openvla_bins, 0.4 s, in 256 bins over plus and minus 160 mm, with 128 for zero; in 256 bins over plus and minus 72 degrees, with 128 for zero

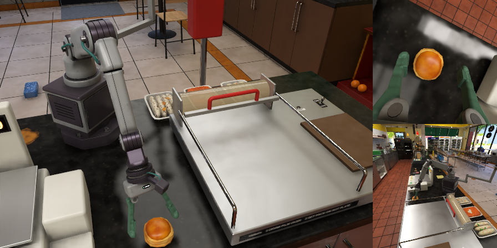R -82 244 776, 22 95 21, -88 28 -39, 100. Camera 707, 0 -82 -58

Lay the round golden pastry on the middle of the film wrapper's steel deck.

135 131 133 128 128 128 255
